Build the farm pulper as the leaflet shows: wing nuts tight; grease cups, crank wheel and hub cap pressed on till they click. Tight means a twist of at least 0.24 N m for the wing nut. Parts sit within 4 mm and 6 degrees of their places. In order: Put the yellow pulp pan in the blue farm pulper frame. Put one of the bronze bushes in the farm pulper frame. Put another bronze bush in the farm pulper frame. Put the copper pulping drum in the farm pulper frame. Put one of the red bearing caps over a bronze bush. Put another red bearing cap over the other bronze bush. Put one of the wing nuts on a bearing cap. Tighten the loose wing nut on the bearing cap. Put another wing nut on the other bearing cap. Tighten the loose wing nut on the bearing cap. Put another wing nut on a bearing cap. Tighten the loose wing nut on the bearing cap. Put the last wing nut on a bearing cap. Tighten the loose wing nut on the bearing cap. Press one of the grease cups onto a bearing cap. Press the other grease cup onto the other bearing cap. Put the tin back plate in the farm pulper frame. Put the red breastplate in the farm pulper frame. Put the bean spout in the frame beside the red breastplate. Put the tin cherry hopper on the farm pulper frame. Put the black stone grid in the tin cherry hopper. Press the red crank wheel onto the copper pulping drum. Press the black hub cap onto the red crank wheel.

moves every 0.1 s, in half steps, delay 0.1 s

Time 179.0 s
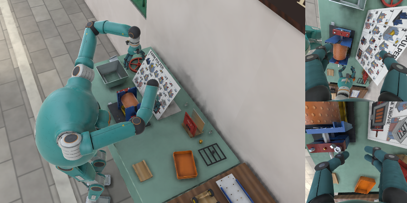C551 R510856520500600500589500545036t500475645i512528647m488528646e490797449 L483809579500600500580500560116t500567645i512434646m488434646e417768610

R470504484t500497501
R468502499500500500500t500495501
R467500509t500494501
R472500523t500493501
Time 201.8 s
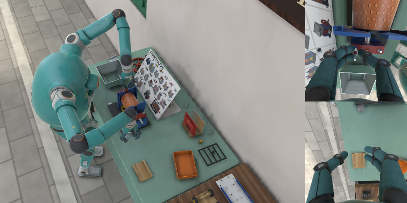C551 R480853464500600500589500545040t500471645i512528647m488528646e425786415 L471855570502600499412501453007t500513645i512490647m488488646e455762635

hold
L502506501501498498500
L504512502503498499500
L504516502
L502514501
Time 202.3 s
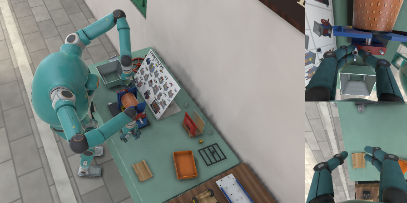C551 R480853464500600500589500545040t500471645i512528647m488528646e425786415 L472857570502600500412502452007t500513645i512490647m488488646e456763635

L500508500
L500504500
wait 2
Lt500496499i500503499m500503499
Lt500499500i500500501m500501500
Lt500502500i500498500m500498500
Lt500503500i500497500m500497500
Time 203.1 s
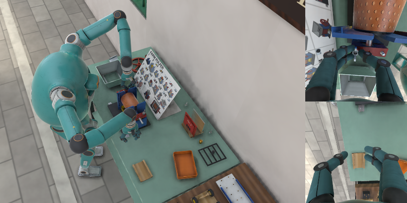C551 R480853464500600500589500545040t500471645i512528647m488528646e425786415 L472858570502600500412502452008t500514646i512490647m488488646e456764634

Lt500504500i500496500m500496500
Lt500508500i500490500m500492500
Lt500513500i500484500m500486500
Lm500488500
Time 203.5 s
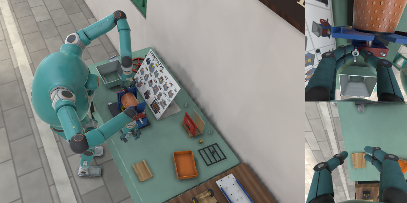C551 R481853464500600500589500545040t500471645i512528647m488528646e425786415 L472858570502600500412502452017t500518646i512486647m488484646e457764634

Li500491500
hold
Lt500504500
hold
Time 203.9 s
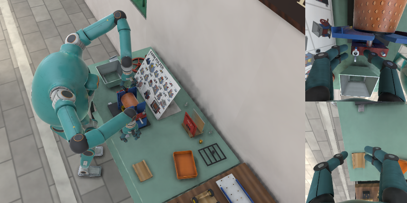C551 R481853464500600500589500545040t500471645i512528647m488528646e425785415 L472858570502600500412502452038t500527645i512472647m488472647e457764634

Lt500504500
Lt500504500
L500500504
L504498511499502502500t500505501
L508496517
L511494520499502502500t500502501
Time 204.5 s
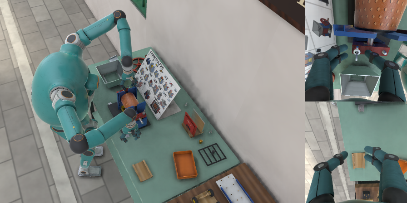C551 R480853464500600500589500545040t500471645i512528647m488528646e425786415 L473858572501600500412501453042t500531645i512472647m488472647e456764635

L510494518501502503500t500498500
L508496512
L509496513500502500500
L513498519
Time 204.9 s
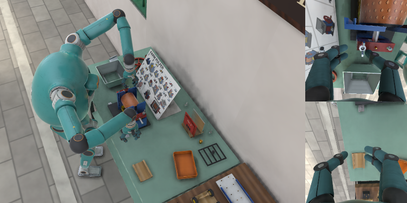C551 R480853464500600500589500545040t500471645i512528647m488528646e425786415 L475857575500600500412500453041t500530646i512472647m488472647e455764638

L517500521
L523502517
L528502506t500496499
L534504493t500495499
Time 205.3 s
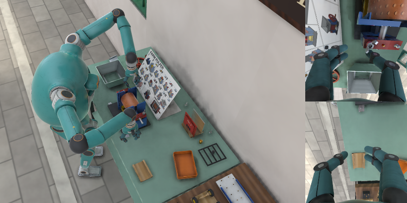C551 R480853464500600500589500545040t500471645i512528647m488528646e425786415 L478857579500600500411500454043t500532646i512472647m488472647e454765641

L531504481
L524502471t500495499e516500470
L513502466
L499500464t500499500
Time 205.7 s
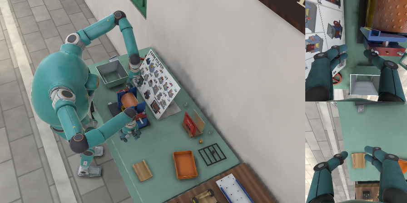C551 R481853465500600500589500545040t500471645i512528647m488528646e425786415 L484858575500600500411500454037t500526645i512472647m488472647e456766637

L485498469t500501501
L475498478t500503501
L467500490t500505501
L465502504t500506501
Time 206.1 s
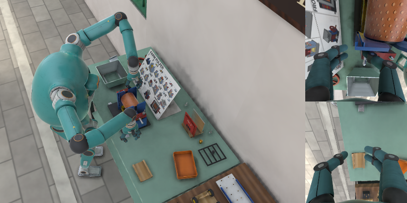C551 R481853464500600500589500545040t500471645i512528647m488528646e425786415 L480857570500600500411500454035t500524645i512472647m488472647e458766633

L469502519t500507501
L478502530t500506501
L489502534
L501502536
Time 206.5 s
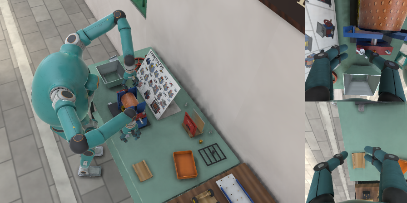C551 R480853464500600500589500545040t500471645i512528647m488528646e425786415 L475858573501600499411500454043t500532646i512472647m488472647e456765637

L517502532t500499500
L528502521t500497500e496502509
L533502508t500496500e502500495
L535500496t500494500
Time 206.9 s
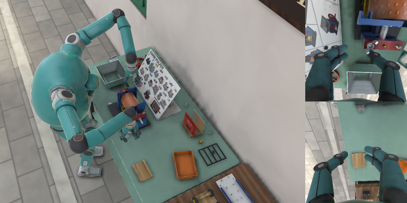C551 R480853464500600500589500545040t500471645i512528647m488528646e425786415 L479858579500600500411500454045t500534646i512472647m488472647e454765641

L529500484t500493499
L522500470t500494499
L509500465
L497502463t500498499
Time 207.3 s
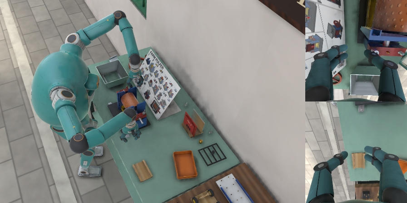C551 R480853465500600500589500545040t500471645i512528647m488528646e425786415 L484858575500600500411500454038t500527645i512472647m488472647e456766637

L484502467
L474498475t500502500
L466498487t500504501
L464500501t500505501
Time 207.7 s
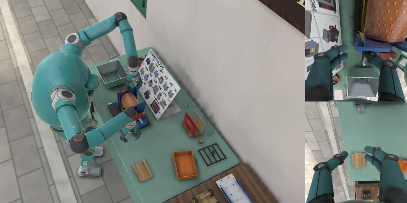C551 R481853464500600500589500545040t500471645i512528647m488528646e425786415 L480858570500600500411500454035t500524644i512472647m488472647e458766633

L470502517t500506501
L479502528t500506501
L491502535t500504501
L503502537
